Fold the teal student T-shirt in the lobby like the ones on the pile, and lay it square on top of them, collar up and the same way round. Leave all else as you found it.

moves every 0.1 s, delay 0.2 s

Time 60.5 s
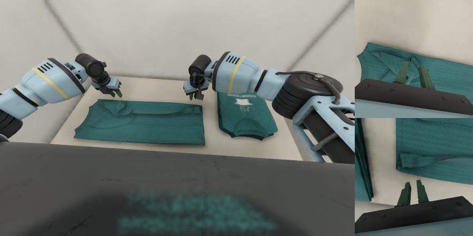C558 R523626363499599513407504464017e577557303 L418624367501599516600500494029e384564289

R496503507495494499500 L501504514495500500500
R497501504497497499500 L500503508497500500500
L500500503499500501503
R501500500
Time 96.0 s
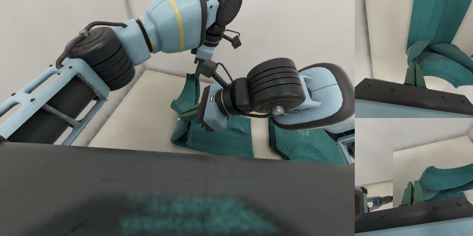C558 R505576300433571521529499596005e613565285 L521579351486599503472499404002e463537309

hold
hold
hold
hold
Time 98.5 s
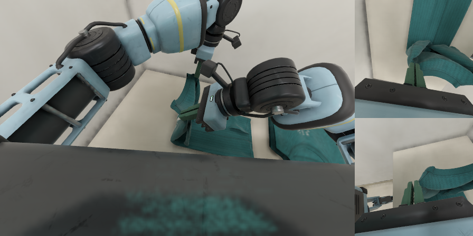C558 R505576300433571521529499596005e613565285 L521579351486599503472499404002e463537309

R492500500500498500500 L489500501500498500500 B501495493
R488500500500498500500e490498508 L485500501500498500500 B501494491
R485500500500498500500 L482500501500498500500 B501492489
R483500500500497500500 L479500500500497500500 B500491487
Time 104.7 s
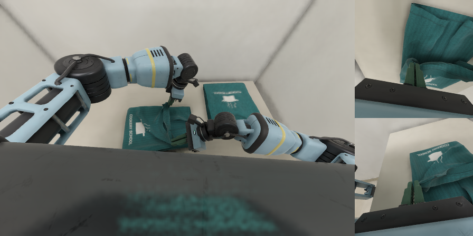C558 R498620294419558495493499600004e615587269 L493621348467594497507500400002e446553312

R510512501 L510512501
R505507500 L506508500
hold
R500500500 L499499500
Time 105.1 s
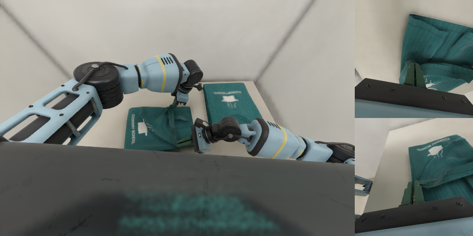C558 R502626295418557494493500600004e617587267 L498627348466594497507500400002e452557311

hold
L500500500500500501500
L500500500
R501500500 L501500500500500500500
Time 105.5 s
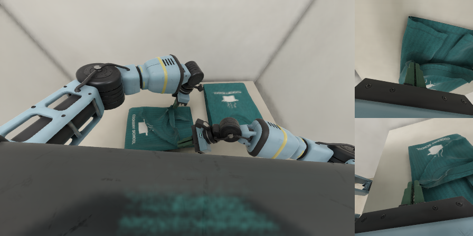C558 R502626295418557494493500600004e618587267 L498627348466594498507500400002e452557311

R504502501501500498500 L503501500500500499500
R507503501501500497500 L506502501500500498500
R509504501500500496500 L509503501500500498500
R511506500500500495500 L510503501500500498500
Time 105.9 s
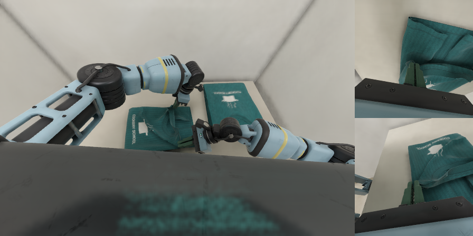C558 R504626295419559495493499600004e618586266 L498627348466594497507500400002e453557311

R512507500500500494500 L510504501500500497500
R512507501500500494500 L510505501500500497500
R511507501500500493500 L511506501501500497500
R511507501501500493495 L512506501501500497500
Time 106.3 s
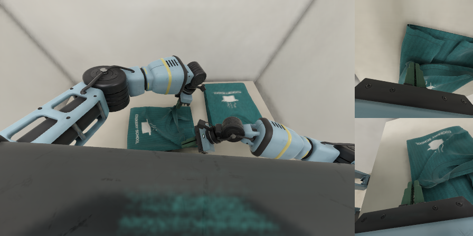C558 R508629295424565495493500600004e620584266 L503629349470595497508500400002e456558310

R511507501501500493500 L511506502500500496500
R511508501500500493500 L510507501500500496500
R510508501500500493500 L509508501500500496500
R509508501501500494500 L509508501501500496500
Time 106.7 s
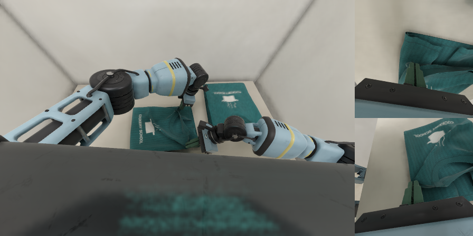C558 R513632296431572496493500600002e621583267 L507632350475597498508500400002e459560309

R508507500501500495500 L508507501501500496500
R507506500500500495500 L508507500500500497500
R505505500500500495500 L506507500500500498500
R503505501500500496500 L504506500500501498500
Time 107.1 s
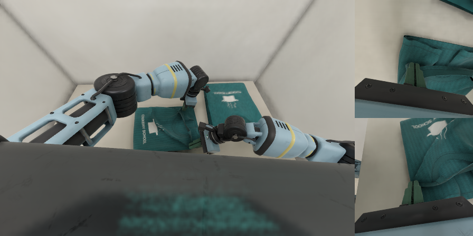C558 R517636296438578496493499600002e621582267 L511635350480598499508500400002e461563308

L502503501
hold
R501500500
hold
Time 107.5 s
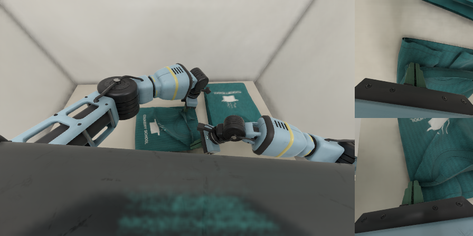C558 R518637296441581496493500600002e621582268 L513637350482598498507500400002e462564307

R500500500
hold
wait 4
R496495499500500501500 L497494500
R493489499 L494489499
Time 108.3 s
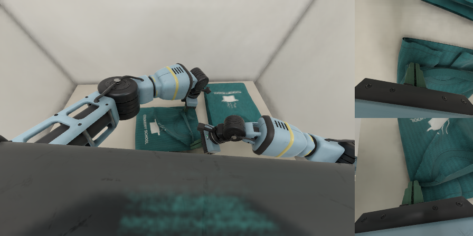C558 R518637296441581496493500600002e621582268 L513637350482598499507500400002e462564307

R490486500500500501500 L492486499
R489485499500500502500 L490486499
R488484499500500503500 L489483499e483488507
R487483499500500503500 L488481499e482486507
